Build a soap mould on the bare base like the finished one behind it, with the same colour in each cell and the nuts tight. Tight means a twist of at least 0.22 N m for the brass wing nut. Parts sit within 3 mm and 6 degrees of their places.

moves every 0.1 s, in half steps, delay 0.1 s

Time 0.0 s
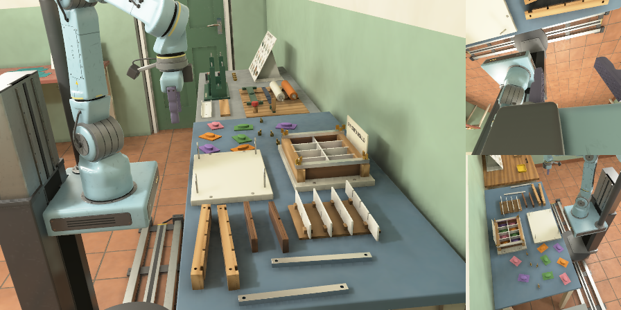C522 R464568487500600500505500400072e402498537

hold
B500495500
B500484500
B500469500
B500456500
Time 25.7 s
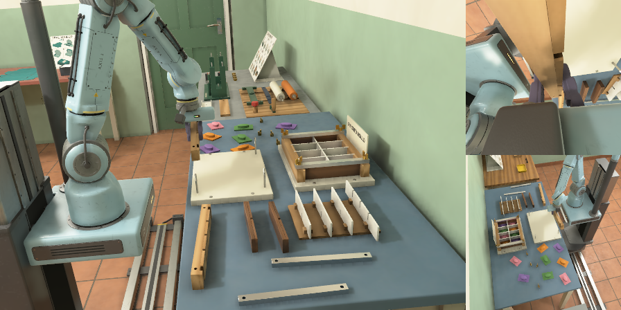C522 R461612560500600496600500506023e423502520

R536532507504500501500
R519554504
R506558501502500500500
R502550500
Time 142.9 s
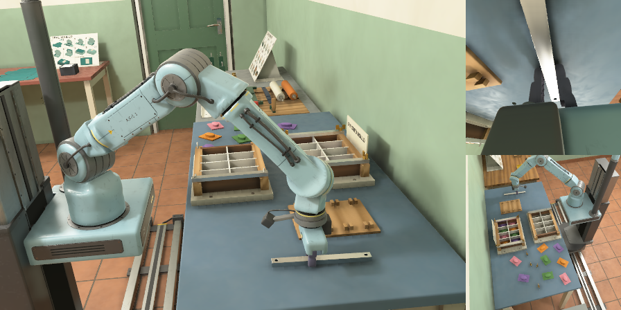C522 R534647449500600500501500400017e473544466

hold
R500498500
R500486500
R500474500
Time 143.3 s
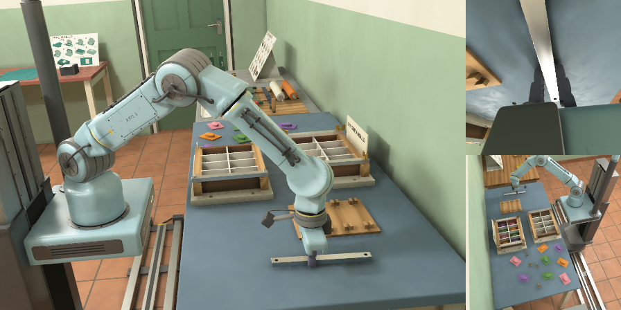C522 R534647449500600500501500400017e473544466

R500470500
R500472500
R500482500
hold
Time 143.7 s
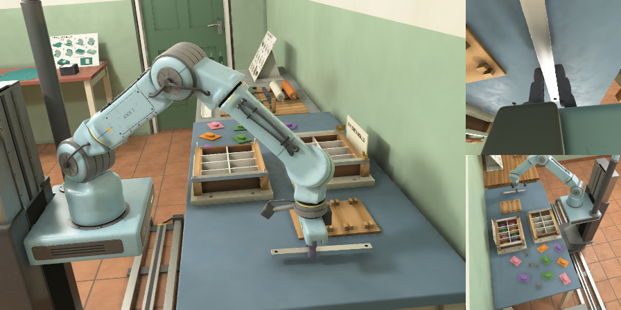C522 R534641449500600500501500400017e471541467

hold
R494478513
R489456529
R482438553
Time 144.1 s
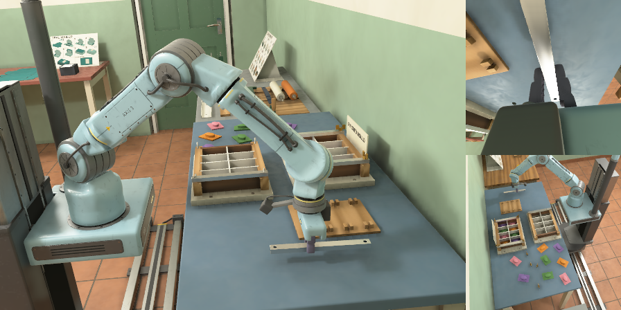C522 R533638451500600500501500400017e470539468

R475432570
R470432583
R466442588500498502500
R464464595
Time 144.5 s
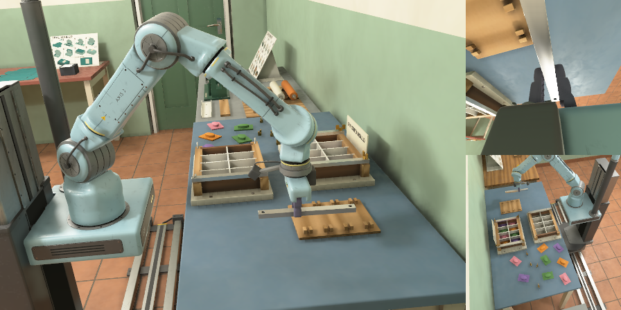C522 R527624467500600500502500400017e463527478

R461484602
R461498602
R461500603
R461498603500498500500
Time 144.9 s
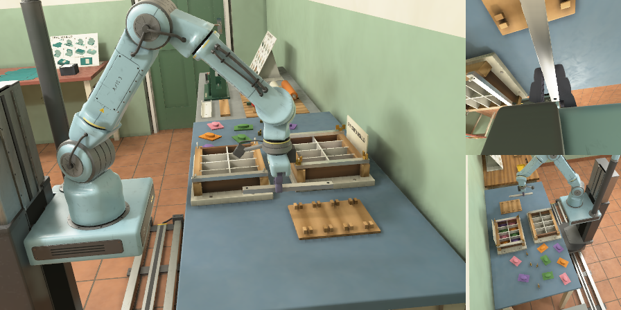C522 R519621489500600500502500400017e457518489

R462498605
R462500607
R461500603
R461500603e486490542
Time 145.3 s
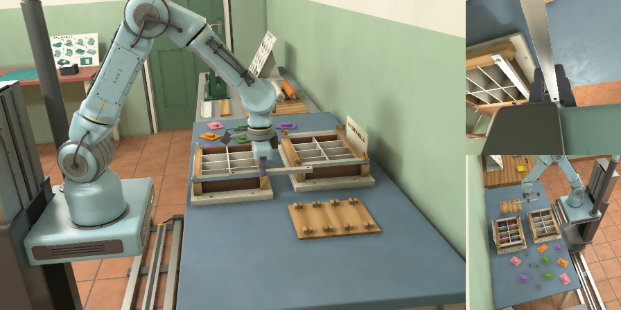C522 R511621513500600500503500400017e453514501

R461498603
R461500603500498500500
R461500603
R463498601
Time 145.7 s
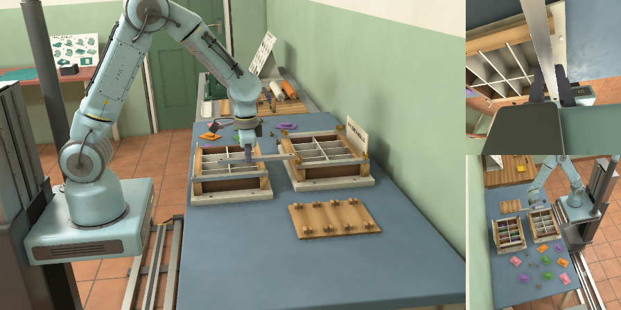C522 R502621536500600500504500400017e450512511

R463498599
R461498602
R463498601502498500500
R463498603
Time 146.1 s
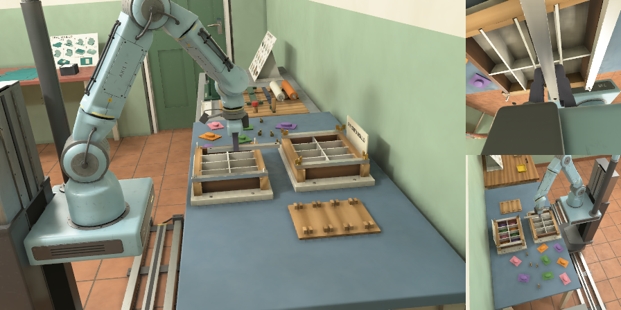C522 R493620561500600500504500400017e447512525

R463498603
R463498601
R463500599
R466500588500498500500
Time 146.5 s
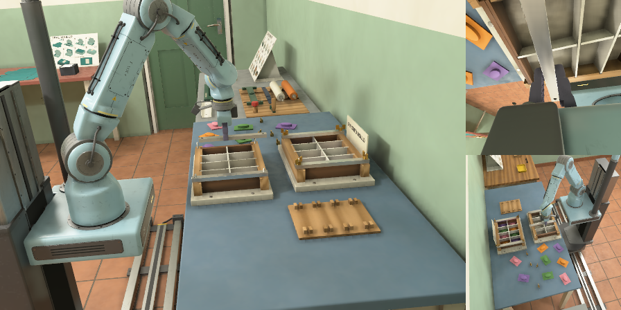C522 R486620581500600500505500400017e446514534

R474502573
R485502546
R492502522
R497510507
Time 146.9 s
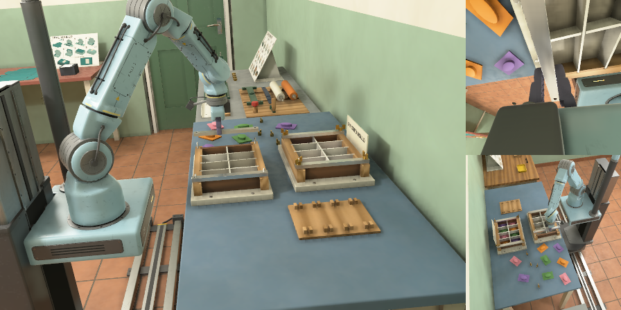C522 R481621595500600500506500400017e445517543

R500518502
R500514500
R500504498
hold
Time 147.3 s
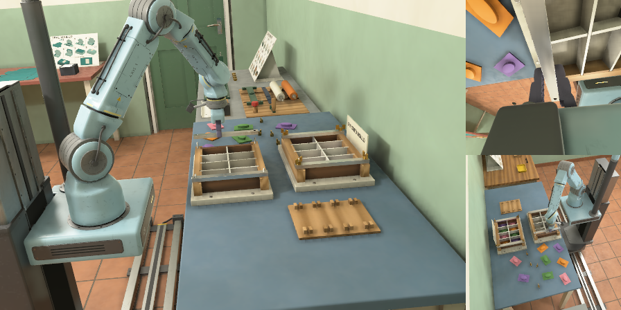C522 R480623595500600500505500400017e446518544

hold
hold
R500504500
R502510500
R502514500
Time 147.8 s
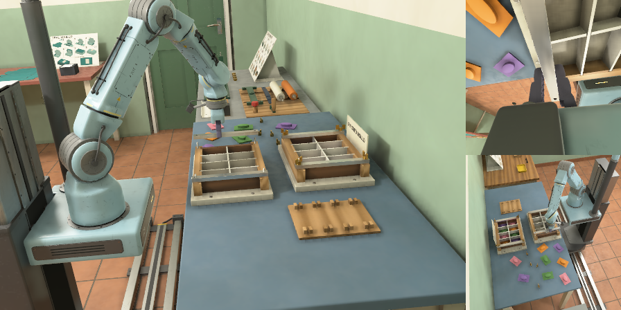C522 R481624595500600500506500400017e447519545

R500514500
R500512500
R500508500
hold
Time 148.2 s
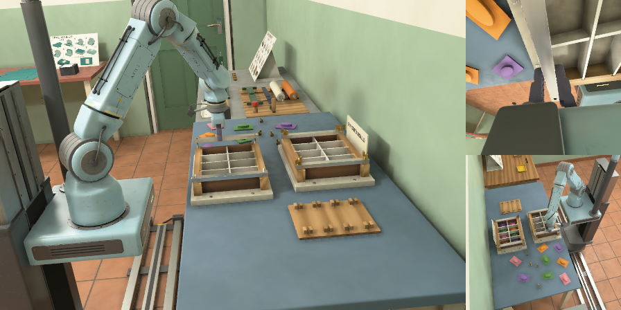C522 R481627595500600500506500400017e448520546

R500502502
hold
hold
R500506498
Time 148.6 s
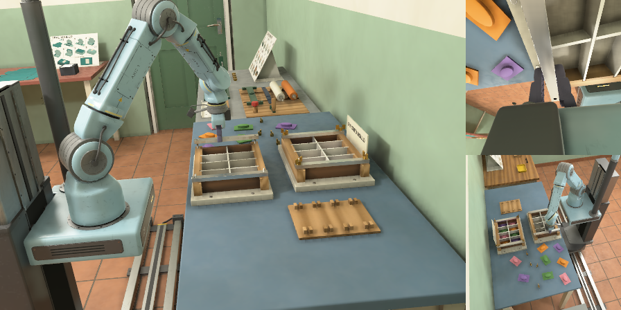C522 R481627595500600500505500400017e448520546

R500512498
R500518500
R498520500
R498516500
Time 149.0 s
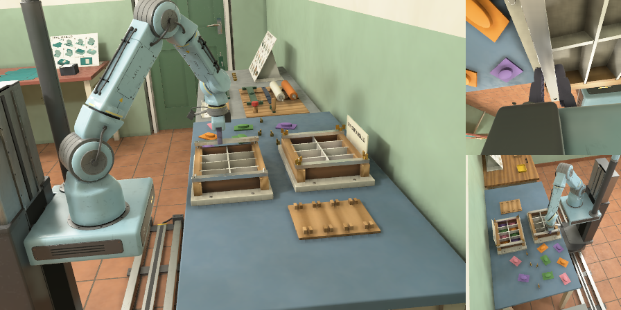C522 R481630595500600500505500400017e449521547

R500508500
hold
hold
R500500498498500502515
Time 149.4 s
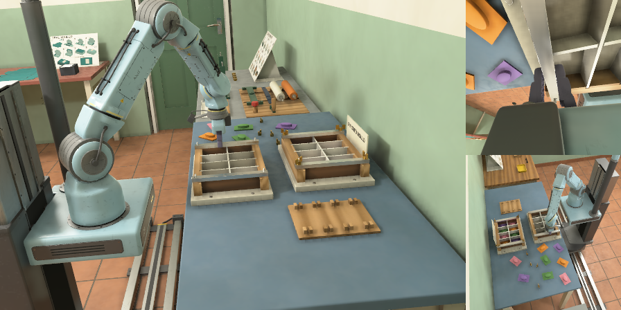C522 R481632595500600500506500400017e450522548

R500500498498500502511
hold
hold
R500498500
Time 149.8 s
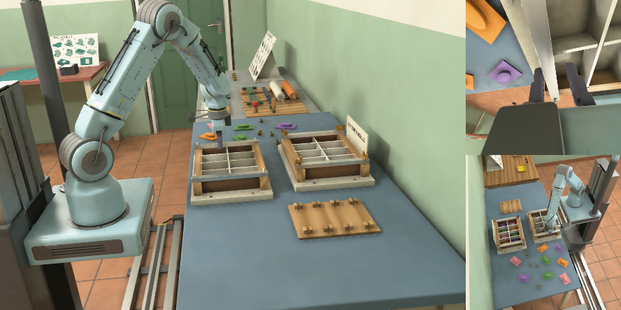C522 R481632595499600500506500400032e450522548

R499492504
R499482506
R498470502
R501466494e491484477
